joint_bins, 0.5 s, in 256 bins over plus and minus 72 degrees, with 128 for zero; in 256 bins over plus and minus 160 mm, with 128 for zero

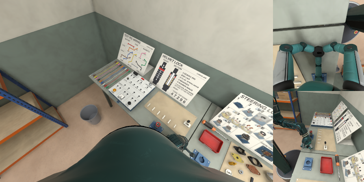R joints 63 -12 106 -13 -57 -159, 197 -273 -2, 0 0 -100, -18 98 0, 28, tips 0 -22 135, 19 11 135, -19 11 135. Torso joints 749. Base. Camera 101 -2 833, 57 -1 -82, -2 -100 0

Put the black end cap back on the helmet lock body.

123 127 145 127 111 129 23 128 128 128 128 128 128 128 128 128 128 128 128 128
